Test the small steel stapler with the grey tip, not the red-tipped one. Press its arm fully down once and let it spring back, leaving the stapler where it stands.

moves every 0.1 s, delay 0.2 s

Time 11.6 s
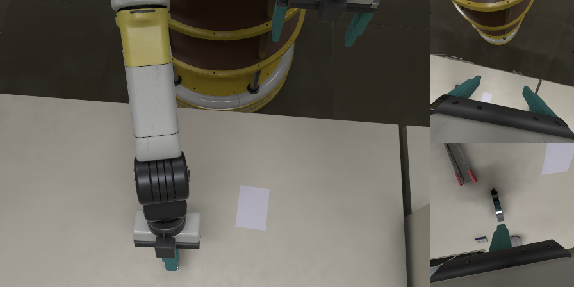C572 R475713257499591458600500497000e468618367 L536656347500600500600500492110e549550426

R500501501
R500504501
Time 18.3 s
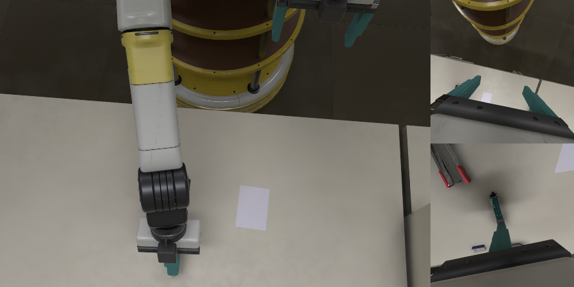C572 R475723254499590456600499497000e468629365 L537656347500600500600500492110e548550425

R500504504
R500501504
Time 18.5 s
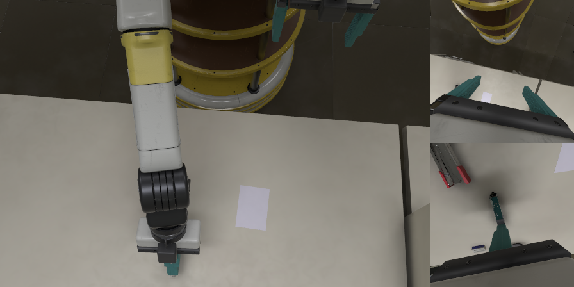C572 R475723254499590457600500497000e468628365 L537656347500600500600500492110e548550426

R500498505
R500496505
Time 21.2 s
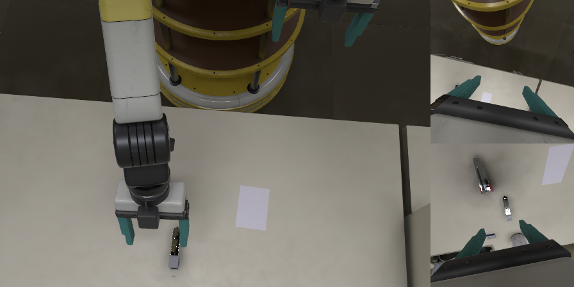C572 R469702268499590457600500497097e464597375 L536656347500600500600500492110e549550426

R487479521
R488480519
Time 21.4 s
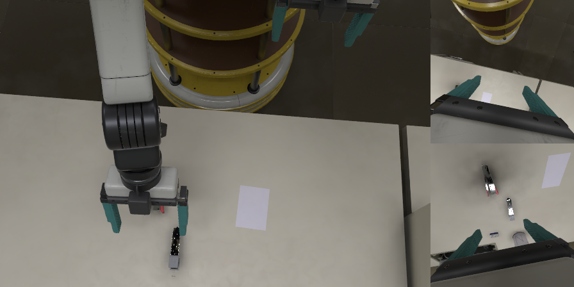C572 R466697273499590457600500497110e462590379 L536656347500600500600500492110e549550426

R490481518
R492484516
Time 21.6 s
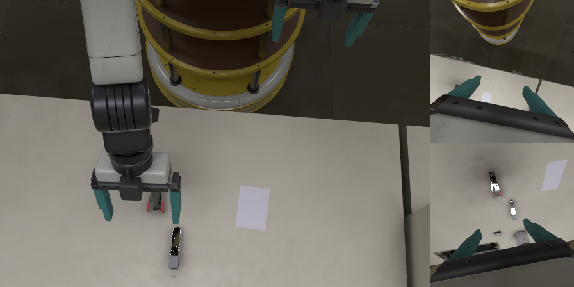C572 R463692278499590457600500497110e460585383 L536656347500600500600500492110e549550426

R493487514
R495490510 L500500501
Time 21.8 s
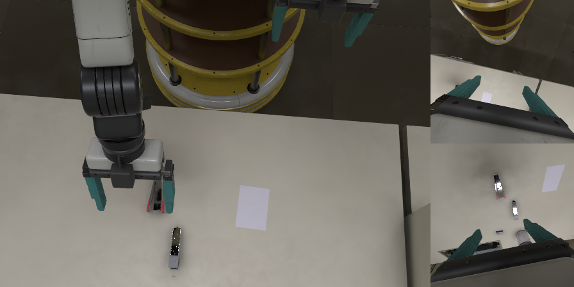C572 R460688282499590457600500497110e458580386 L536656347500600500600500492110e549550426

R497493506
hold
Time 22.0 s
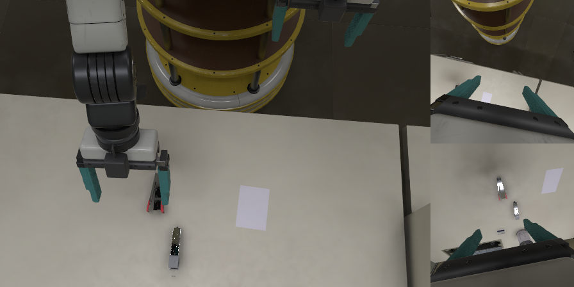C572 R459685285499590457600500497110e457577389 L536656347500600500600500492110e549550426

R499499502
hold
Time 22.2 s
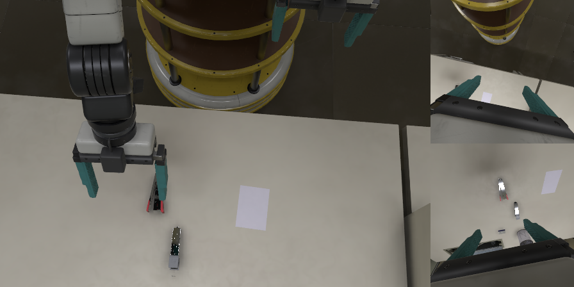C572 R458684286499590457600500497110e456576390 L536656347500600500600500492110e549550426

hold
hold
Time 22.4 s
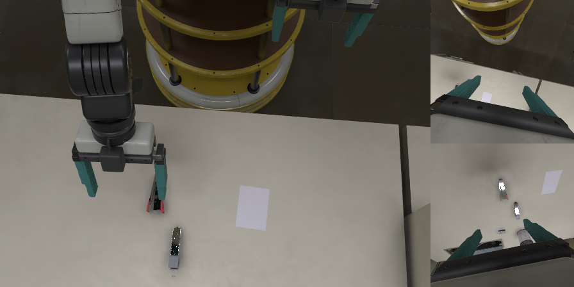C572 R458684286499591457600500497110e456575390 L536656347500600500600500492110e549550426

hold
hold
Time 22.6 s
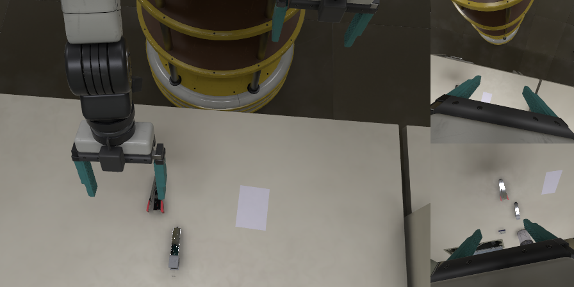C572 R458684286499591458600500497110e456575390 L536656347500600500600500492110e549550426

hold
hold
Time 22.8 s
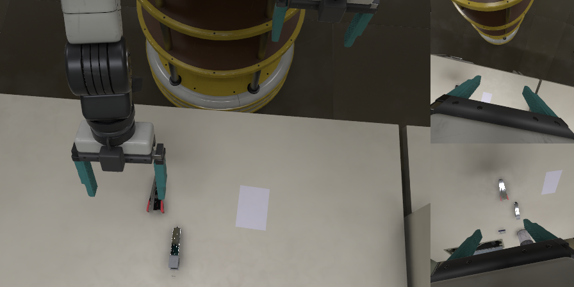C572 R458684286499591458600500497110e456575390 L536656347500600500600500492110e549550426

hold
hold
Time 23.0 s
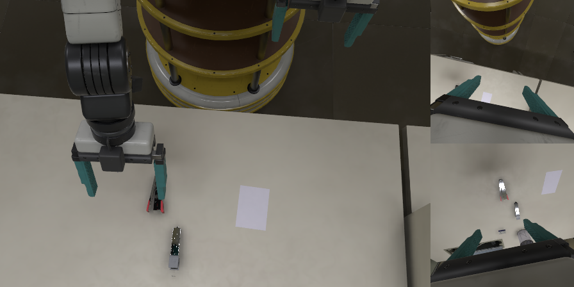C572 R458684286499591458600500497110e456575390 L536656347500600500600500492110e549550426

hold
hold
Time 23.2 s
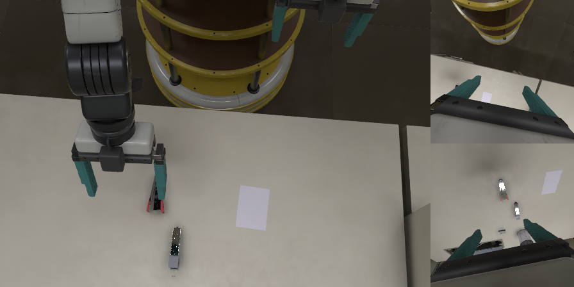C572 R458684286499591458600500497110e456575390 L536656347500600500600500492110e549550426

done
